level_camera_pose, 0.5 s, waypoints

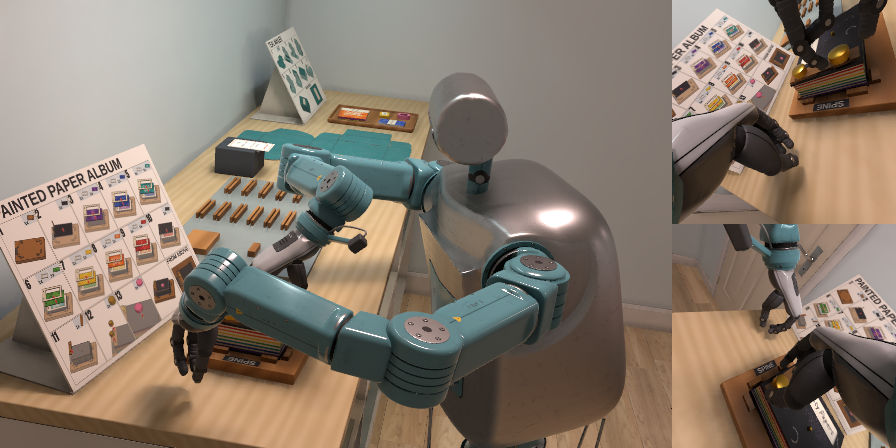R -46 617 1202, 0 100 -2, -96 0 -27, 23, tips 15 20 124, 15 74 125, 6 43 74. L -155 669 1107, 0 100 0, 51 1 -86, 10, tips 15 -34 125, 21 -59 125, 4 -59 125. Base. Camera 717, 3 35 93, 100 -9 0
R488654551500600498404500473023t500500500i500500500m500500500 L461667527500600500551501414010t500500500i500500500m500500500 B500500500

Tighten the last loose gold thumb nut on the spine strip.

R488653552501600498416499445027t500497500i500502500 Lt500502499i500499500m501499500
